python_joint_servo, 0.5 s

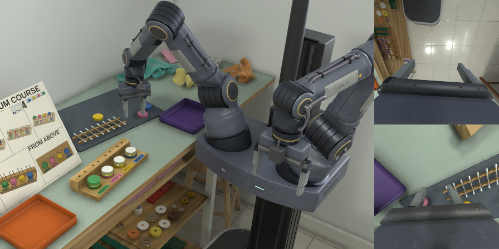R joints -3 33 -95 121 46 49 3, 154 -501 74, 1 0 -100, 89 -46 1, 55. L joints -13 8 1 100 -20 78 19, 396 204 264, 0 0 -100, 0 100 0, 110. Torso joints 505. Base. Camera 1292 570 977, -69 -50 -52, -61 79 5
right.servo_j([-0.055, 0.579, -1.666, 2.117, 0.802, 0.853, 0.051])
right.gripper.move(0.055)
left.servo_j([-0.228, 0.144, 0.019, 1.743, -0.349, 1.357, 0.339])
left.gripper.move(0.110)
torso.move(0.505)
base.move(0.000, 0.000, 0.000)

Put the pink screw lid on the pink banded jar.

right.servo_j([0.415, 0.435, -1.397, 2.042, 0.726, 0.774, -0.418])
left.servo_j([-0.227, 0.147, 0.019, 1.743, -0.350, 1.355, 0.339])
